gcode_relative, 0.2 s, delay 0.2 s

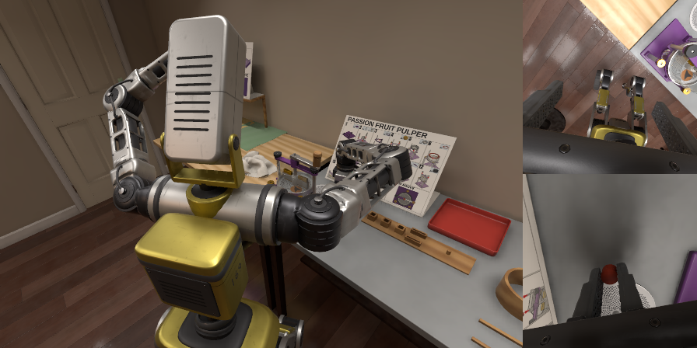R 556 -261 34, 0 0 -100, -97 25 0, 19. L 376 150 436, 0 0 -100, 0 -100 0, 110. Base. Camera -339 -269 704, 78 31 -54, 31 -95 -10

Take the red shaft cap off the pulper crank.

T1 G91 G1 X0.1 Y-0.4 Z-3.9 A0.0 B0.0 C0.0 S0.2
